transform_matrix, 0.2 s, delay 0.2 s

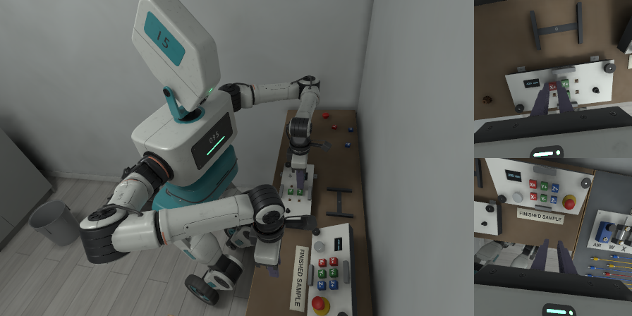R 468 -230 169, 0 0 -100, 32 -95 0, 23. L 376 152 60, 0 0 -100, 31 -95 0, 19. Base. Camera 664 -516 868, -48 57 -67, 84 53 -16
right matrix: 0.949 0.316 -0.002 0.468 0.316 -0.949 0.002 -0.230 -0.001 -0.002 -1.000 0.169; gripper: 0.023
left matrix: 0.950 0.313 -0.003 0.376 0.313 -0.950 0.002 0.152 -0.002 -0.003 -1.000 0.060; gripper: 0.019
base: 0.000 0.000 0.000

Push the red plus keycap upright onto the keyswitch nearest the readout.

right matrix: 0.949 0.316 -0.002 0.468 0.316 -0.949 0.001 -0.230 -0.002 -0.001 -1.000 0.169
left matrix: 0.950 0.313 0.004 0.376 0.313 -0.950 -0.003 0.152 0.003 0.004 -1.000 0.052; gripper: 0.009
